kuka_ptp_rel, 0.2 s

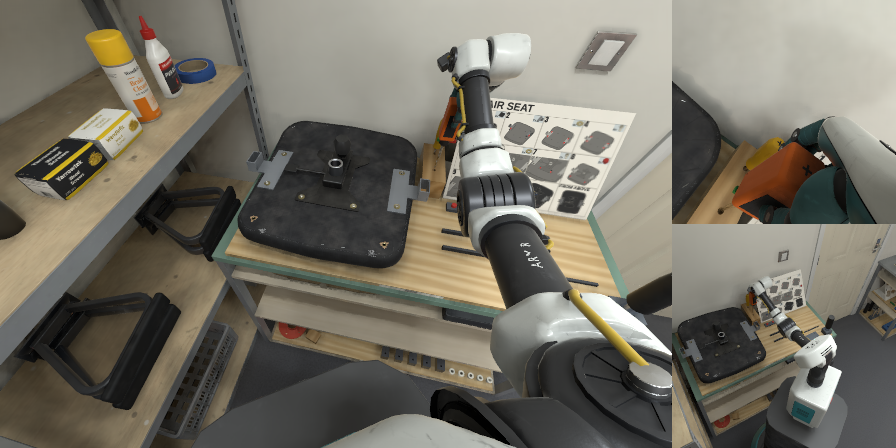R joints 60 32 53 14 -76 8, 620 -567 265, 4 1 -100, 87 -49 3, 36, tips 17 20 124, 24 70 125, 5 70 125, -11 43 56, -22 42 51. Torso joints 381. Base. Head -20 50. Camera 74 -32 677, 59 -22 -78, -34 -94 0

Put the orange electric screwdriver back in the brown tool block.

PTP_REL {A1 -0.65, A2 0.16, A3 0.30, A4 0.31, A5 0.29, A6 0.12}
GRIP(21.0)
